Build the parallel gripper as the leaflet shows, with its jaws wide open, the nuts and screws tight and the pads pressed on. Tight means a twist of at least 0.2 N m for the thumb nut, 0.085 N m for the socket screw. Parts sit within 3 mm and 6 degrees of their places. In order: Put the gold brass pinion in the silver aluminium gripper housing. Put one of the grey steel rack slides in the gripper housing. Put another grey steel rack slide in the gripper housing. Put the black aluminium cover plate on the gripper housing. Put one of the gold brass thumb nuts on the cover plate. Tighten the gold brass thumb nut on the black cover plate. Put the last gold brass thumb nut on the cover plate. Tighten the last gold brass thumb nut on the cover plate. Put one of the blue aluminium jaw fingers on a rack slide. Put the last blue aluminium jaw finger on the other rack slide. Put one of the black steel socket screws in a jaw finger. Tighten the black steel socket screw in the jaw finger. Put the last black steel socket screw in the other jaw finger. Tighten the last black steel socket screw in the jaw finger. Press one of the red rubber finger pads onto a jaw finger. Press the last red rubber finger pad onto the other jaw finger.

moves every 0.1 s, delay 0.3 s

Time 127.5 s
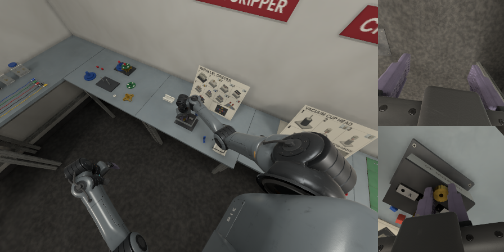C563 R489715370500600500403500477023e543644303 L389692267500600500563500578094e451643201

R500500500500556501500
R499500500500557501500
R499500500500558501500
R499500500500558501500
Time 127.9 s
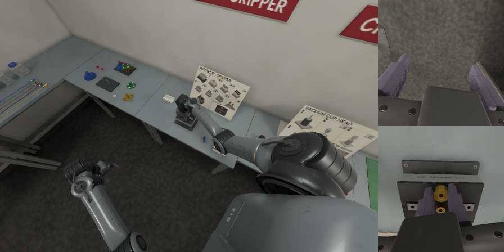C563 R490715370500600500419500558023e542647298 L389692267500600500563500578094e451643201

R499500500500557501500
R499500501500557500500
R499500501500558500500e487498497
R499500501500558501500
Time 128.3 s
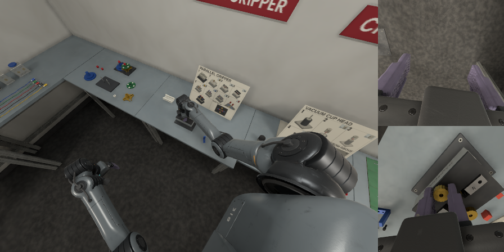C563 R490715370500600500481500598023e540648295 L389692267500600500563500578094e451643201

R499500501500557501500
R499500501500557501500
R499500502500558501500
R499500502500558500500
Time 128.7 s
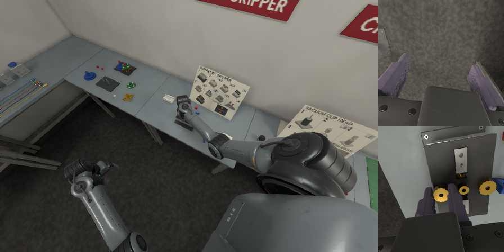C563 R490715369500600500563500578023e534646294 L389692267500600500563500578094e451643201

R499500502501557500500
R499500502501557501500
R500500502501558501500
R500500502500558500500
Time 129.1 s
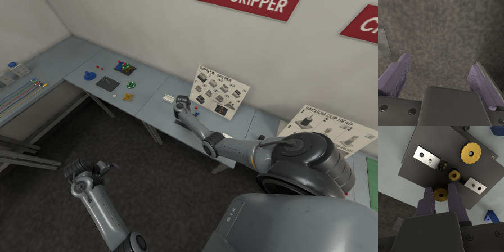C563 R490715369500600500600500501023e527642296 L389692267500600500563500578094e451643201

R500500502500557500500
R500500502501557500500
R500500502501557500500
R500500502500557501500
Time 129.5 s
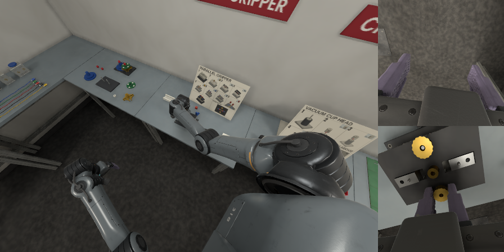C563 R489715369500600500565500424023e518636298 L389692267500600500563500578094e451643201

R501500502500557501500
R501500501501556500500
R501500501500548500500
R500500501500537500510
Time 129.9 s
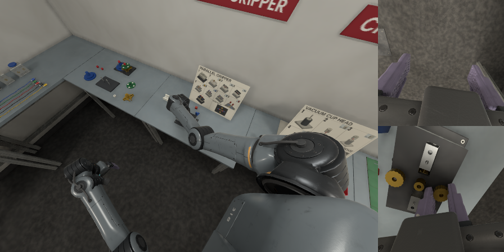C563 R489715370499600500474500404023e511630299 L389692267500600500563500578094e451643201

R500500501500520500506
R500500501500506500500
hold
hold
